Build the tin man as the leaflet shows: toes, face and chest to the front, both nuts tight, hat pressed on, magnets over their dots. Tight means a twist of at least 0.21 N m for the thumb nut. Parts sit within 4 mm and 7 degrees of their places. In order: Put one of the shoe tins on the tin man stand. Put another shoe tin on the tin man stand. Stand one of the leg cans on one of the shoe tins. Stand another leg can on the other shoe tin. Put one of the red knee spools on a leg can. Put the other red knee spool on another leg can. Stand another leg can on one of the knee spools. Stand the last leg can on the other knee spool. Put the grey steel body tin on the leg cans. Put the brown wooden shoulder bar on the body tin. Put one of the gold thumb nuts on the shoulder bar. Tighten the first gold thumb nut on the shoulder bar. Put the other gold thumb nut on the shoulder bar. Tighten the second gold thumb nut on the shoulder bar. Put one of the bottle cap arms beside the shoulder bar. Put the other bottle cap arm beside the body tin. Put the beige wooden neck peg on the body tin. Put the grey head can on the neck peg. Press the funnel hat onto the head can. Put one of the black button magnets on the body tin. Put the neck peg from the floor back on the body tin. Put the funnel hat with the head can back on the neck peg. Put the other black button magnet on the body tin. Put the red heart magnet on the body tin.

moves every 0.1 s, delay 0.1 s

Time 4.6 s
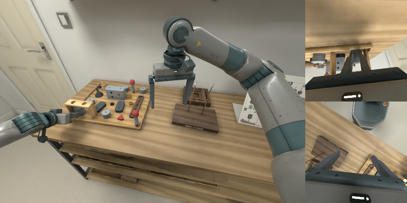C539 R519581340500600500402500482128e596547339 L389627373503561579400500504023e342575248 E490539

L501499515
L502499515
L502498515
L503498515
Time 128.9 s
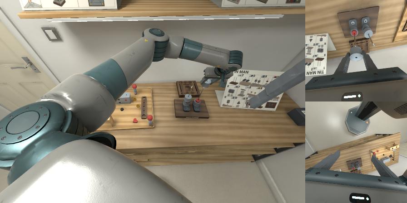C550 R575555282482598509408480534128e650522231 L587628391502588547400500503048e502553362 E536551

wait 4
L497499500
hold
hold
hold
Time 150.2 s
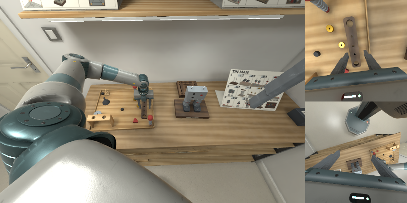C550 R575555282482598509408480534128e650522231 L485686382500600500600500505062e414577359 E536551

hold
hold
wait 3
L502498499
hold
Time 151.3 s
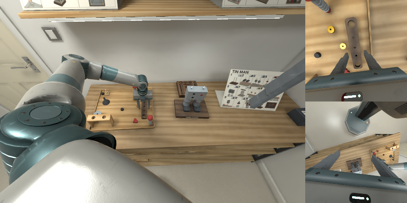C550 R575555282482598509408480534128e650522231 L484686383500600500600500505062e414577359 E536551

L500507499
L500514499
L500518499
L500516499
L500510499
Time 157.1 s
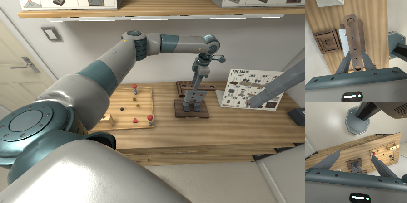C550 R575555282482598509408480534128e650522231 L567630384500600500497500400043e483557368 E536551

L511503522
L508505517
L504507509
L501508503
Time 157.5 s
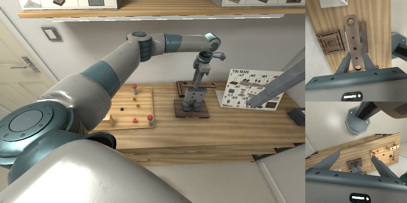C551 R575555282482598509408480534128e650522231 L570632391499600500497500400043e488558367 E536551

L499508500
hold
hold
L499500499
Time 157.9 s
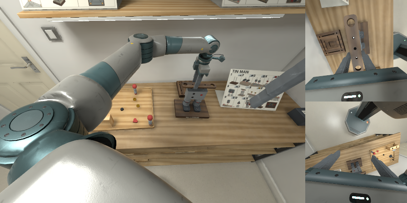C550 R575555282482598509408480534128e650522231 L570634391500600500497500400043e488559366 E536551

hold
hold
L498506499
L498513499
L498516499
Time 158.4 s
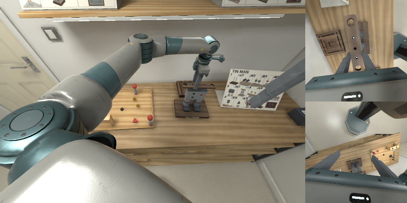C550 R575555282482598509408480534128e650522231 L570635391500600500497500400043e488560366 E536551

L499514499
L500508499
hold
hold
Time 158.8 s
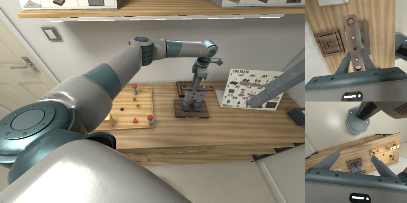C551 R575555282482598509408480534128e650522231 L570640391500600500497500400043e489562366 E536551

L499499499
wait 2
L499499499500501500514
L499499499500500500511
hold
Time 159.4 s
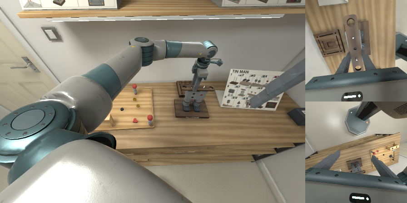C551 R575555282482598509408480534128e650522231 L570640391500600500496500400057e489562366 E536551

L499499499500500500500
hold
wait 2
L491492500
L482485502
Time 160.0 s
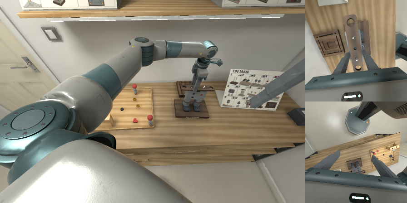C551 R575555282482598509408480534128e650522231 L570640391499600500496500400054e488562366 E536551

L470477504
L462475505500499500491e466483511
L454481504500496500500e459487511
L448491503499493500500
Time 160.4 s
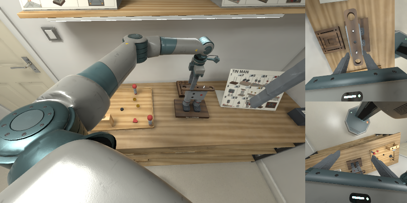C551 R575555282482598509408480534128e650522231 L561634393500600501496501400045e477557370 E536551

L441504502499488500500
L436513501499484500500
L433519500500481500500
L432522498500478501500
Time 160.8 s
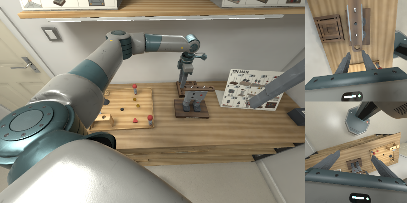C551 R575555282482598509408480534128e650522231 L543635394500600501510501400045e458559372 E536551

L432525497499477500500
L434527497499475500500
L435530495499474500500
L436531495500473500500
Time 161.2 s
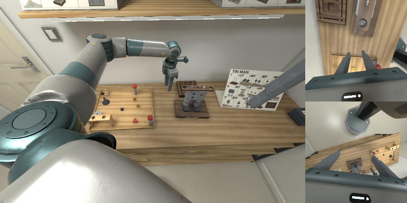C551 R575555282482598509408480534128e650522231 L522644393500600500535500406045e438562370 E536551

L437533493500474501500
L438535492500474501500
L440537492500475500500
L441540491500476500500
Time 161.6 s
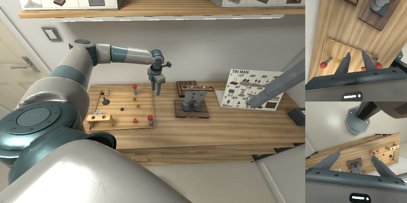C551 R575555282482598509408480534128e650522231 L501655391499600500561500421045e421566365 E536551

L444543493500479500500e464508484
L447547494500481500500
L452549499500487500500
L458549502
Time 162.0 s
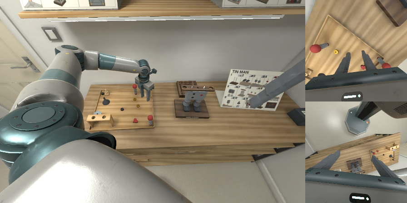C550 R575555282482598509408480534128e651522231 L484669390500600500578500437045e410569359 E536551

L467542505
L477533506
L486522505
L492514503
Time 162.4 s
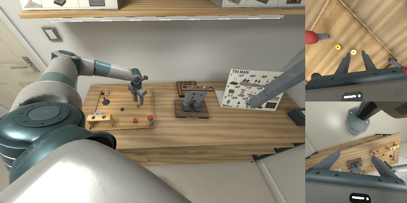C551 R575555282482598509408480534128e651522231 L473683391500600499580500441045e408573357 E536551

L496507501
L498503500
hold
hold
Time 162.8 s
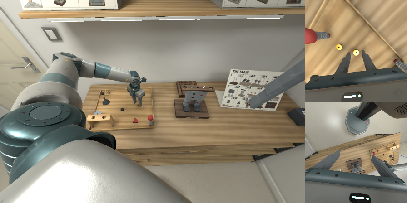C550 R575555282482598509408480534128e650522231 L471686392500600500580500440045e408574357 E536551

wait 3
L501498498
hold
hold
L501498499
hold
hold
L500504499
L500510498
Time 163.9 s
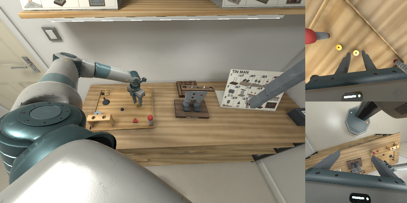C550 R575555282482598509408480534128e650522231 L472686392500600500580500440045e408574357 E536551

L500514498
L499514498
L499511498
L500508498
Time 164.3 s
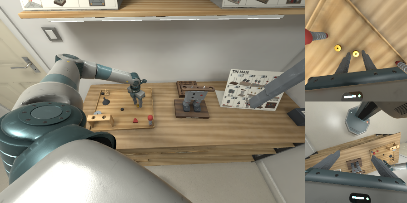C550 R575555282482598509408480534128e650522231 L472690392500600500580500440045e409576357 E536551

L500504498
hold
L500500499
L500499499500500500472
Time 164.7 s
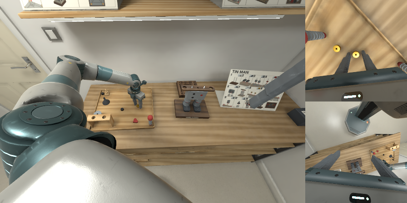C550 R575555282482598509408480534128e650522231 L472692392500600500580500440045e410577357 E536551

hold
hold
hold
hold
hold
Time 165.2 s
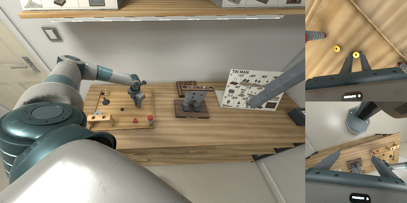C550 R575555282482598509408480534128e650522231 L472692392500600499580500440026e410577357 E536551

L504488503
L509477507
L520462510500496500500
L532452509500491500500e514485511
L545448505500483501500e523487514
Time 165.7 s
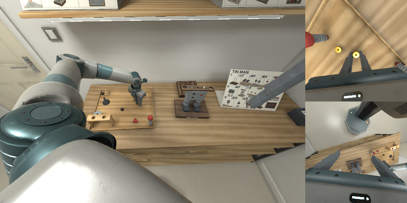C551 R575555282482598509408480534128e651522231 L475685394500600500582500442026e411574359 E536551

L553448500500477501500e530488516
L558450496500473501500e535491516
L559452495500471500500e538491516
L560452495500469500500
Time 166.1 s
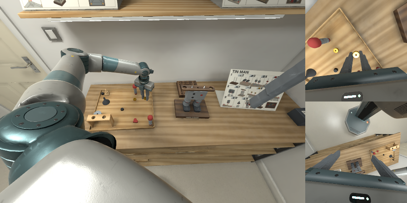C551 R575555282482598509408480534128e650522231 L491669395499600500593500464026e420570364 E536551

L560453495500467500500
L561453494500465500500
L561454495500463500500
L562455494500461500500
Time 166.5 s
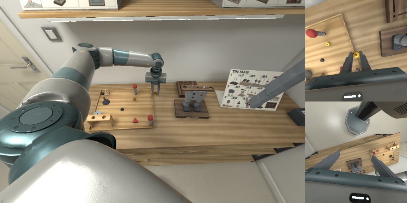C551 R575555282482598509408480534128e650522231 L511654393500600499600500500026e434567368 E536551

L563456495500460500500
L563457495501459500500
L563458495501458500500
L563458495501459500500
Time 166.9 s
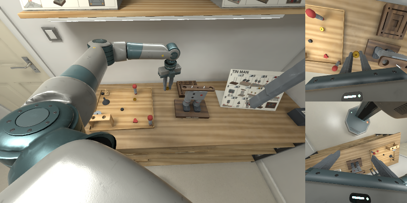C551 R575555282482598509408480534128e650522231 L531641392500600499590500543026e451564371 E536551

L564459495500460500500e566482500
L563461496500462500500
L562464496501466500500
L553471496501473500500
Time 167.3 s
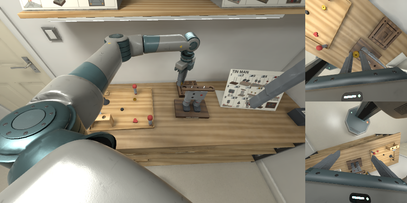C551 R575555282482598509408480534128e650522231 L551628391500600499563501578026e471558370 E536551

L543478496501481500500
L528489497501488499500
L518496498
L509500499
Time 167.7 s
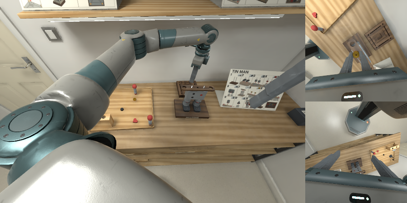C550 R575555282482598509408480534128e649522231 L565622390500600500545500590026e483556368 E536551

L504500499500499500500
hold
L499499499
hold
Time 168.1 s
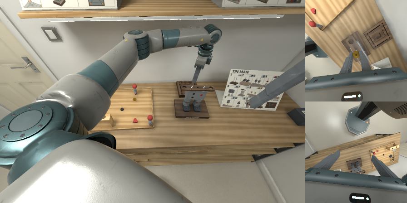C551 R575555282482598509408480534128e650522231 L567622390500600500543500590026e485556368 E536551

hold
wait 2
L498499500
L497500500
hold
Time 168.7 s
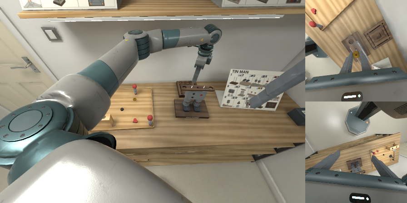C551 R575555282482598509408480534128e650522231 L567622390500600500543500590026e484556368 E536551

hold
hold
hold
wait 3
L500506499
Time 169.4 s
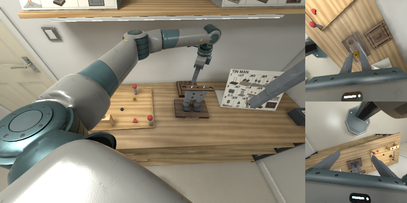C551 R575555282482598509408480534128e650522231 L566622390500600500543500590026e484556368 E536551

L500514499
L500522499
L500526499
L500523499
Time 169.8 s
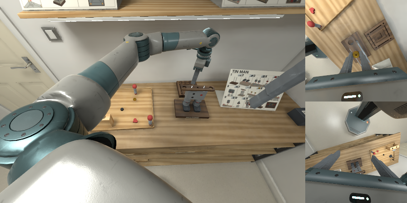C551 R575555282482598509408480534128e650522231 L566628390500600500543500590026e485559368 E536551

L499518498
L499511499
L499508499
L499505499
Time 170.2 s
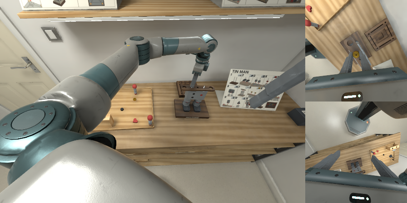C551 R575555282482598509408480534128e650522231 L567633390500600500543500590026e485562367 E536551

hold
hold
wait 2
L499501499
L499502498
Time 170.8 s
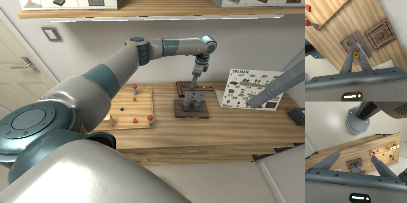C551 R575555282482598509408480534128e650522231 L567634390500600500543500590026e485562367 E536551

L499504498
L499504499500503500500
L499503499500523500500
L499501499500545500500
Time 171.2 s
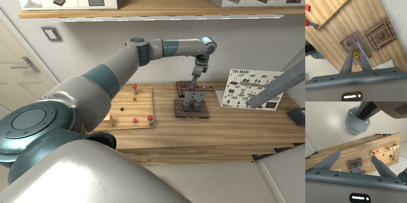C551 R575555282482598509408480534128e650522231 L567636390500600500545500589026e485563367 E536551

L499500499500563500500
L499500499500571500500
L499500499500574500500
L499500499500574500500
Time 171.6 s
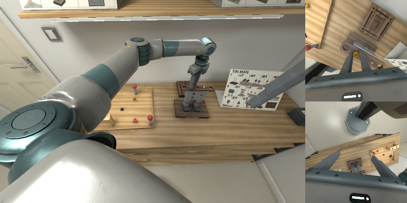C550 R575555282482598509408480534128e650522231 L566636390500600500590500543026e485562367 E536551

L499500499500574500500
L500500499500574500500
L500500499500575500500
L500500499500575500500
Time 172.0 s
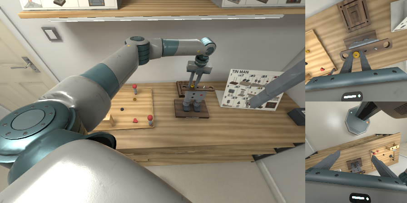C550 R575555282482598509408480534128e650522231 L566636391500600500593500463026e485561367 E536551

L500499499500575500500
L500499499500575500500
L500500499500575500500
L500500499500575500500
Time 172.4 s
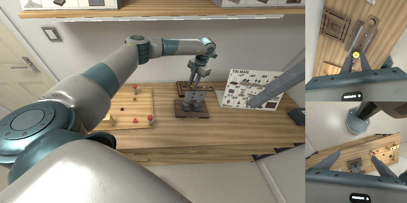C550 R575555282482598509408480534128e650522231 L567636391500600500535500406026e485560367 E536551

L500500499500575500500
L500500499500574500500
L500500499500574500500
L500500499500575500500
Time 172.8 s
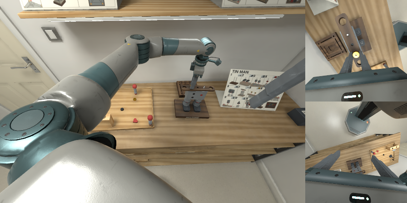C550 R575555282482598509408480534128e650522231 L567636391500600500455500411026e485560368 E536551

L500500499500575500500
L500500499500575500500
L500500499500575500500
L500500499500575500500
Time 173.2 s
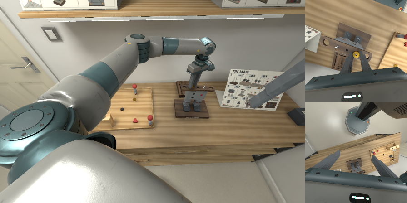C550 R575555282482598509408480534128e650522231 L567636391500600500404500473026e485559368 E536551

L500500498500575500500
L500500498500574500500
L500500498500574500500
L499500498500567500500
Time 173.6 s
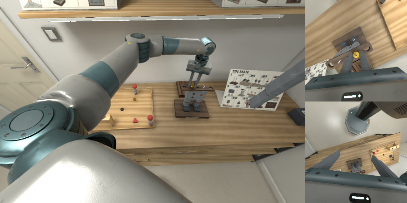C550 R575555282482598509408480534128e650522231 L567636391500600500415500553026e485559368 E536551

L499498498500529500500
L499497498500484500515
L499497498500448500510
L499497499500431500500
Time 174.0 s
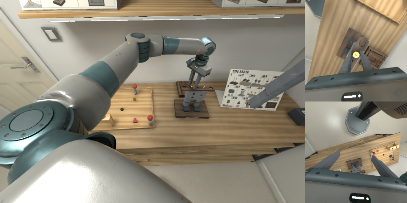C551 R575555282482598509408480534128e650522231 L567636390500600500432500573039e485558367 E536551

L499498499500426500500
L499499499500424500500e506499499
L499499499500424500500
L499499499500424500500
